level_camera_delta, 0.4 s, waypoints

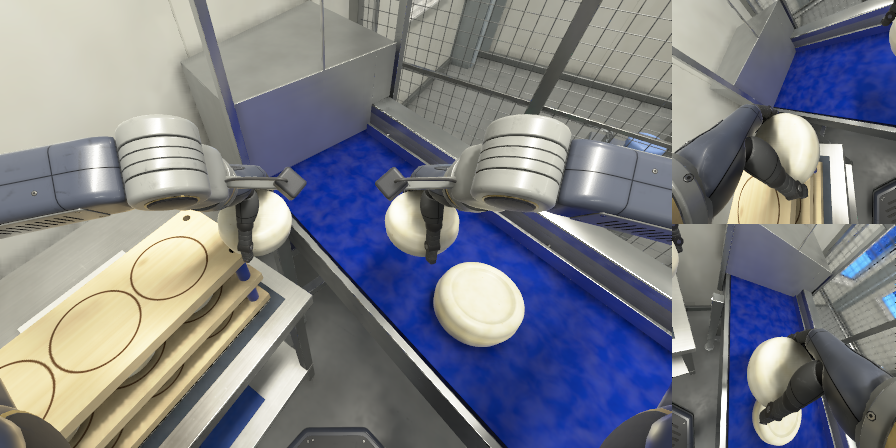R 133 399 317, 0 100 -4, -9 4 100, 96, tips 16 -17 121, 22 116 120, 5 106 125, -12 101 122, -27 99 105. L -124 400 317, 0 100 -4, -9 -4 -100, 96, tips 16 14 121, 21 -107 122, 4 -105 125, -12 -102 123, -28 -104 102. Base. Head 0 52. Camera 705, 0 79 62, 100 0 0

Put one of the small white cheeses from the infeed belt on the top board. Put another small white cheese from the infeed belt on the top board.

R500498500500500500500t495520503i497460509m501490501r501494501l500501499 L500498500500500500494t496486502i500517504m500512501r500500500l500500500 B511496649 E501500
